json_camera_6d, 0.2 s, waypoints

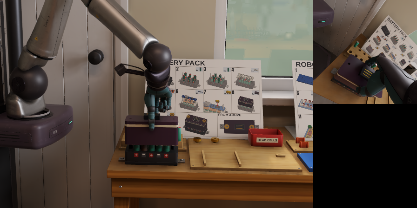R -12 54 1407, -1 98 22, 4 -22 98, 66, tips 16 7 124, 24 89 126, 7 89 125, -10 40 61, -21 40 55. Base. Camera 475, 1 -98 -22
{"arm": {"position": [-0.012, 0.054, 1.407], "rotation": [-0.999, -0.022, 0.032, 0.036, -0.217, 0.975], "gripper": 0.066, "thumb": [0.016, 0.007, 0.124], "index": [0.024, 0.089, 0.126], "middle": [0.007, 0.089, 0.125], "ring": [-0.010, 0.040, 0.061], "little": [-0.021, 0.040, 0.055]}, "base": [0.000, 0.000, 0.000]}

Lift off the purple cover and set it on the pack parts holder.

{"arm": {"position": [-0.011, -0.015, 1.391], "rotation": [-0.999, -0.018, 0.027, 0.031, -0.224, 0.974], "gripper": 0.052, "thumb": [0.017, 0.036, 0.121], "index": [0.023, 0.076, 0.125], "middle": [0.006, 0.074, 0.123], "ring": [-0.010, 0.041, 0.057], "little": [-0.021, 0.040, 0.053]}, "base": [0.000, 0.000, 0.000]}
